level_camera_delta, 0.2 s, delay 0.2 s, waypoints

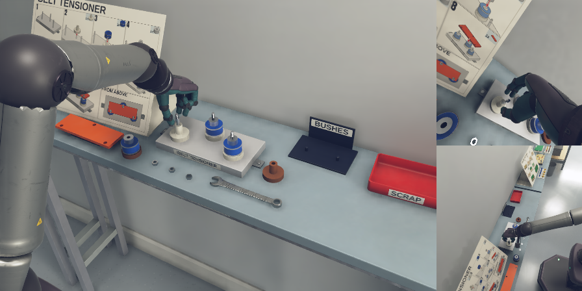R -137 675 928, 0 100 0, 51 0 86, 30, tips 15 24 125, 24 69 125, 6 70 125, -10 40 64, -21 39 57. Base. Camera 1641, -4 64 77, 100 6 0

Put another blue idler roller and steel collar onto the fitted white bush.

R500498500500500500501t500500500i500501500m500500500r500500501l500500502 B500500500
